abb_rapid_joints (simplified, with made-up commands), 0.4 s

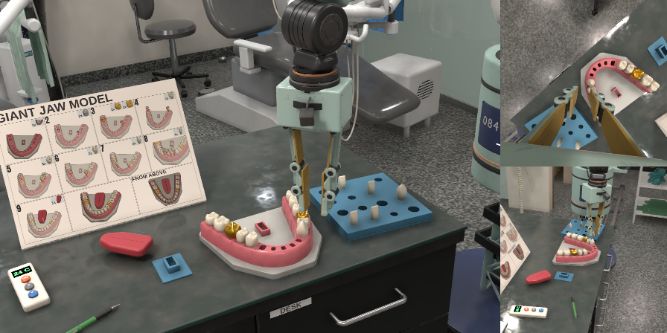R joints -11 44 112 0 24 -31, 740 133 115, 1 0 -100, 66 -75 1, 32. Torso joints 155. Base. Camera 1235 996 689, -35 -83 -45, -91 42 -6
MoveAbsJ [-10.7,43.6,111.6,-0.3,24.2,-30.7], v10, fine, tool0;
g_MoveTo 31.7;
Set_torso [155.0];
Set_base [0.0,0.0,0.0];

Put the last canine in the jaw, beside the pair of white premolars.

MoveAbsJ [-10.7,39.5,124.0,-0.8,16.7,-13.0], v300, fine, tool0;
Set_base [0.1,0.0,0.0];
